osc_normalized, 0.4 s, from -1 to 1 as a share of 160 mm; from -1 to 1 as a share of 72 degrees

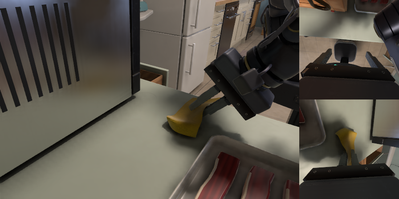R 541 -275 903, 0 -64 -77, 0 -77 64, 11. L 444 -45 1055, 0 0 -100, 0 -100 0, 110. Camera 902 -153 1130, -72 -48 -49, -57 82 2

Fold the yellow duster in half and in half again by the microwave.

[0.001, 0.051, 0.086, 0.000, 0.000, 0.000, 0.67, 0.000, 0.000, 0.000, 0.000, 0.000, 0.000, -1.00]
